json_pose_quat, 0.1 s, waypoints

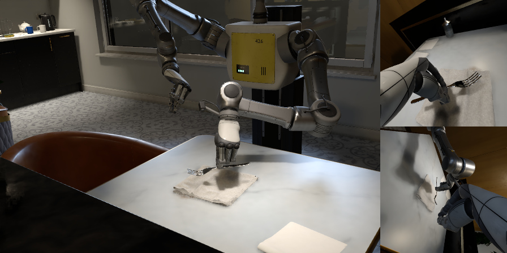R 639 -22 189, 62 5 -78, 4 99 9, 0, tips 17 41 133, 20 54 135, 7 48 74, -11 45 65. L 727 230 62, 15 -15 -98, -72 -69 -1, 0, tips 19 -45 122, 20 -60 124, 7 -48 70, -11 -45 62. Camera 1631 878 588, -72 -61 -33, -62 78 -6
{"right": {"position": [0.639, -0.022, 0.189], "rotation": [0.327, 0.035, 0.944, 0.038], "gripper": 0.000, "thumb": [0.017, 0.041, 0.133], "index": [0.020, 0.054, 0.135], "middle": [0.007, 0.048, 0.074], "ring": [-0.011, 0.045, 0.065]}, "left": {"position": [0.727, 0.230, 0.062], "rotation": [0.038, 0.914, -0.392, 0.097], "gripper": 0.000, "thumb": [0.019, -0.045, 0.122], "index": [0.020, -0.060, 0.124], "middle": [0.007, -0.048, 0.070], "ring": [-0.011, -0.045, 0.062]}}

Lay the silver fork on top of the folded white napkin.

{"right": {"position": [0.639, -0.021, 0.189], "thumb": [0.018, 0.045, 0.133], "index": [0.020, 0.056, 0.135], "middle": [0.007, 0.048, 0.073]}, "left": {"position": [0.733, 0.222, 0.044], "rotation": [0.037, 0.914, -0.392, 0.100], "thumb": [0.018, -0.050, 0.120], "index": [0.020, -0.056, 0.121]}}
